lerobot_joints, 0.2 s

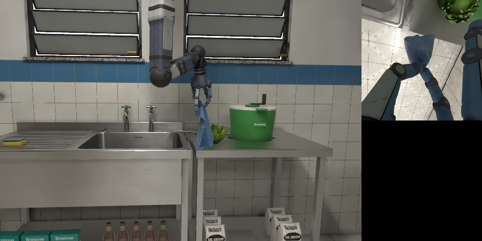R joints 17 -9 133 0 -113 73, 254 -80 1139, 18 -6 -98, -1 -100 6, 0, tips 0 -8 148, 96 0 143, 0 7 147, -89 0 146. Torso joints 681. Base. Camera -959 -518 1229, 90 41 -13, 42 -91 1
{"j1.pos": 17.4, "j2.pos": -9.4, "j3.pos": 132.9, "j4.pos": -0.4, "j5.pos": -112.6, "j6.pos": 73.1, "grip.pos": 0, "thumb_x.pos": 0.0, "thumb_y.pos": -7.7, "thumb_z.pos": 147.8, "index_x.pos": 95.7, "index_y.pos": 0.0, "index_z.pos": 143.3, "middle_x.pos": -0.2, "middle_y.pos": 7.2, "middle_z.pos": 147.2, "ring_x.pos": -89.2, "ring_y.pos": -0.2, "ring_z.pos": 145.6, "t1.pos": 680.5, "forward.pos": 0.0, "left.pos": 0.0, "turn_left.pos": 0.0}

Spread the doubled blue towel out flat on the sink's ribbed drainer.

{"j1.pos": 17.5, "j2.pos": -9.3, "j3.pos": 132.9, "j4.pos": -0.2, "j5.pos": -112.6, "j6.pos": 72.8, "grip.pos": 0, "thumb_x.pos": 0.0, "thumb_y.pos": 3.2, "thumb_z.pos": 142.0, "index_x.pos": 100.4, "index_y.pos": 0.0, "index_z.pos": 140.1, "middle_x.pos": -0.3, "middle_y.pos": -7.0, "middle_z.pos": 139.4, "ring_x.pos": -89.1, "ring_y.pos": -0.2, "ring_z.pos": 145.6, "t1.pos": 680.5, "forward.pos": -11.1, "left.pos": 9.8, "turn_left.pos": 0.7}
